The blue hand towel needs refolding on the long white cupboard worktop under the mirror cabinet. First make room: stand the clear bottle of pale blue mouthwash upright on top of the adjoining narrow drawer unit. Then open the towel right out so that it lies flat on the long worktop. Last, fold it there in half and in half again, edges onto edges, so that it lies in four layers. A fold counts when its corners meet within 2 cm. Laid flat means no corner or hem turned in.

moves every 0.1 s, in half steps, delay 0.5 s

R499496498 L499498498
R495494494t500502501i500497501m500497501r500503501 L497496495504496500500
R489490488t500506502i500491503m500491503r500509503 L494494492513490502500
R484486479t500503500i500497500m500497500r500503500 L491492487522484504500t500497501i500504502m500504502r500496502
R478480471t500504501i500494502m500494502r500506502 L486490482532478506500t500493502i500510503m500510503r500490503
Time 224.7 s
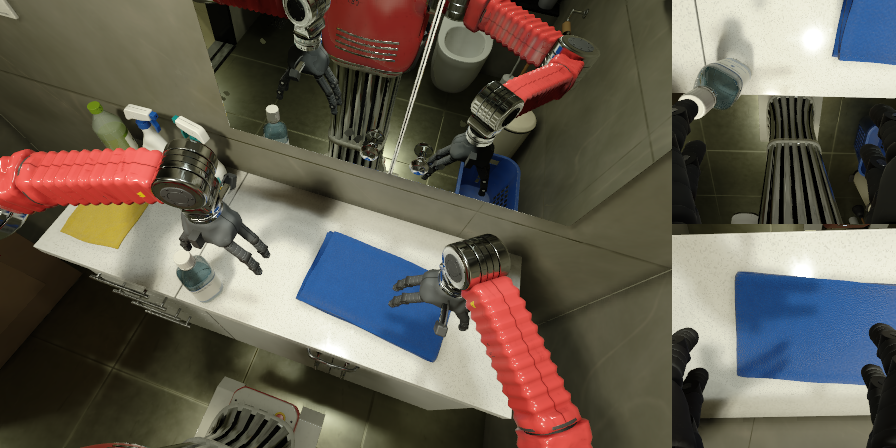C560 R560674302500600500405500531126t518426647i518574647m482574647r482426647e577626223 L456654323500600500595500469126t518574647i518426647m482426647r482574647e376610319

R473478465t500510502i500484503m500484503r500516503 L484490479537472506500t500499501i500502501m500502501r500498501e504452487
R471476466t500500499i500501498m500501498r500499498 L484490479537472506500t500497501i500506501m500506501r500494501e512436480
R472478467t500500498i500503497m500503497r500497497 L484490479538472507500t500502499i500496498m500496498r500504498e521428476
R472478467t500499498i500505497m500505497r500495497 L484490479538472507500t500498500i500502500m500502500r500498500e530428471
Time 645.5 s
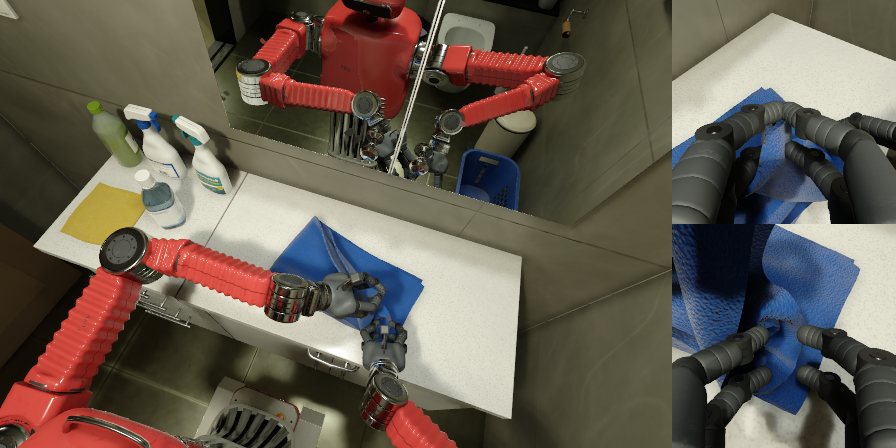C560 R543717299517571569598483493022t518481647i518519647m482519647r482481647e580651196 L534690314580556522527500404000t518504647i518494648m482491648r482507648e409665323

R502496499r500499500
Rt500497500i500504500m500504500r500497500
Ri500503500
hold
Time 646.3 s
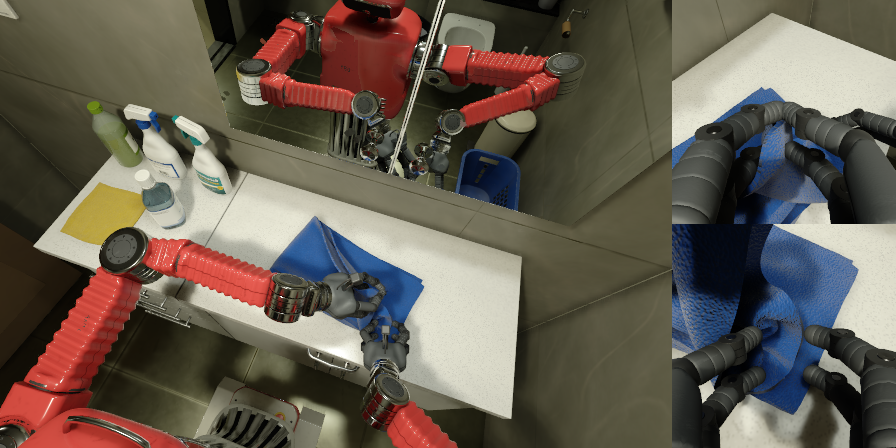C560 R544717299517571569598483493033t518476647i518525647m482524647r482476647e580651195 L534690314580556522527500404000t518504647i518494648m482491648r482507648e409665323

hold
hold
Rt500499500i500501500m500501500r500499500
hold
Rt500499500r500499500
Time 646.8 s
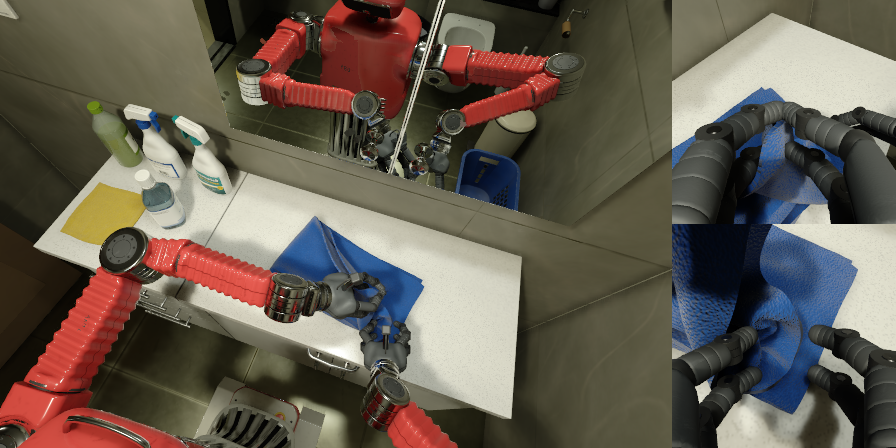C560 R544717299517571569598483493040t518472647i518528647m482528647r482473647e580651195 L534690314580556522527500404000t518504647i518494648m482491648r482507648e409665323

Rr500499500
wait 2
R505496502500504504500t500501500i500499500m500499500r500501500
R512494505501508511500t500502500i500497500m500497500r500502500
R516494510503512519500t500504499i500494499m500494499r500505499
R521496514504514525500t500513497i500481495m500481495r500518495
R524502521504512529500t500522493i500469488m500469488r500531489
R523510522505506531500t500524490i500467484m500467484r500534485
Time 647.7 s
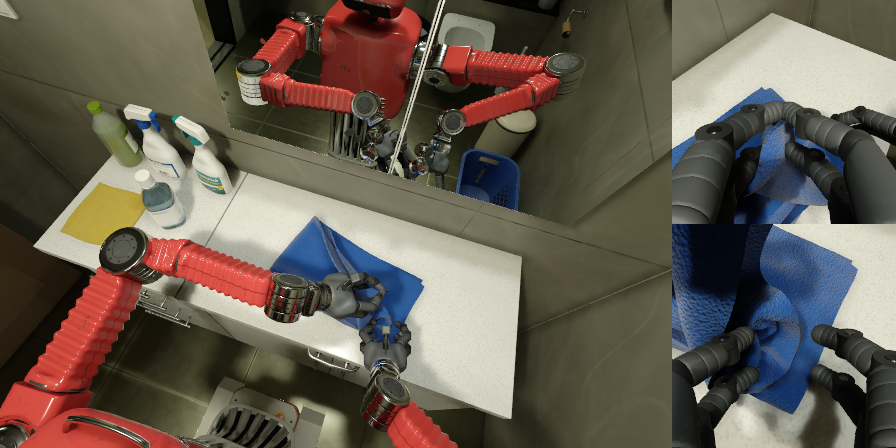C560 R544717299517571569598483493043t518470647i518529647m482530647r482471647e580651195 L534690314580556522527500404000t518504647i518494648m482491648r482507648e409665323

R515516517504502525500t500493503i500511504m500511504r500490504
R508518507504500516500
R502512499502500508500i500520508
hold
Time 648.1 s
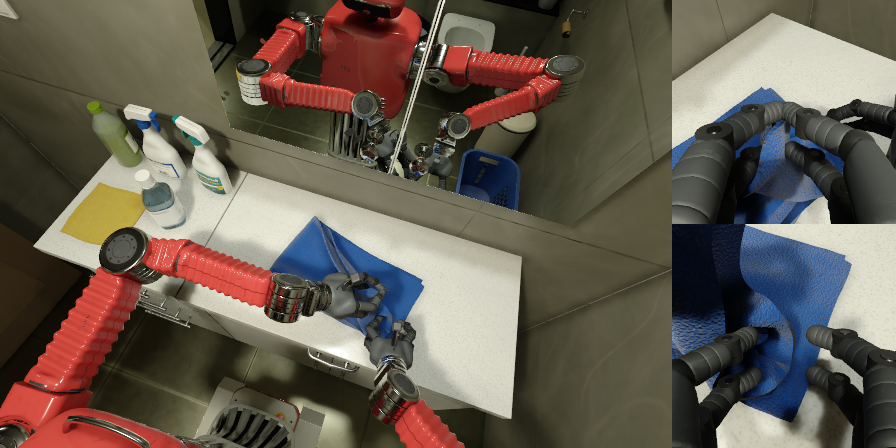C560 R547717301514572568599496485030t518476646i518522646m482523646r482477645e581654192 L534690314580556522527500404000t518504647i518494648m482491648r482507648e408665323

hold
hold
hold
hold
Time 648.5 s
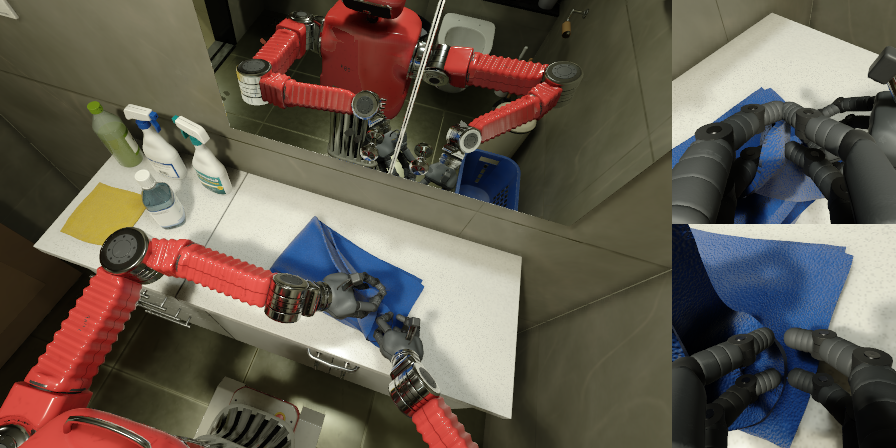C560 R550719304504572570598512482007t518486644i518508642m482510642r482490642e582660190 L534690314580556522527500404000t518504647i518494648m482491648r482507648e409665323

hold
hold
hold
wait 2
R499500498t500501500
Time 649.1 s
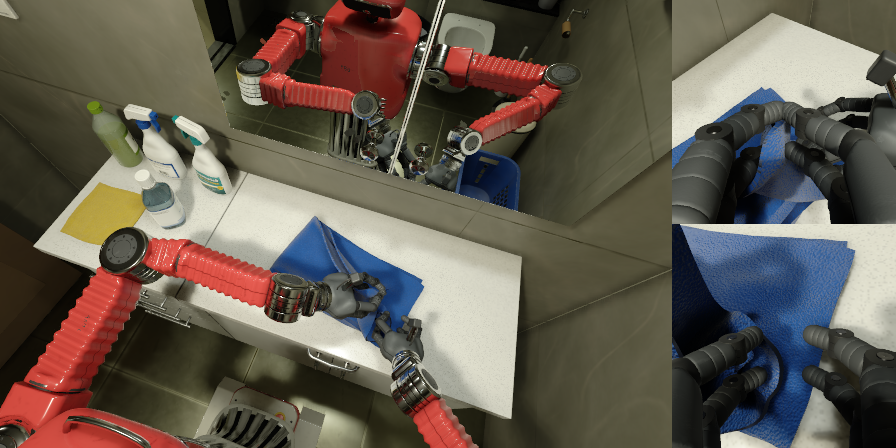C560 R550721304502571570597515482030t518477647i518523647m482523646r482478646e582661190 L534690314580556522527500404000t518504647i518494648m482491648r482507648e409665323

R497502499t500502500i500498500m500499500r500501500
R496500500t500504499i500495499m500495499r500504499
R494498501t500510497i500485495m500485496r500514496
Rt500518493i500474489m500474490r500525490
R495498498t500522490i500469484m500469484r500531485
R495498498i500478489m500477489r500523489
R495498498501500502500t500510496i500487495m500482492r500518492
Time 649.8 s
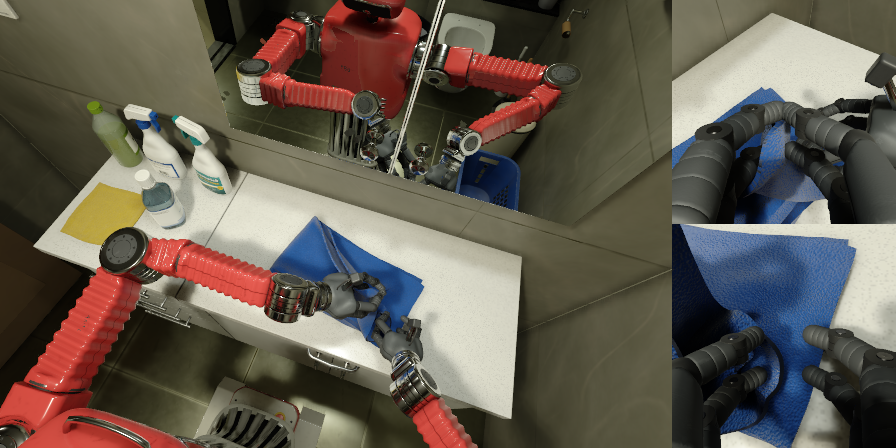C560 R550721304502571570597515482028t518478647i518522647m482522646r482478646e582661190 L534690314580556522527500404000t519504647i518494648m482491648r482507648e409665323

R496498500t500510497i500489496m500483493r500517493
R496498500501500502500t500513495i500485493m500480489r500521489
R496496500t500514494i500483491m500478488r500522488
R496496500501500502500t500516492i500480489m500475486r500525486
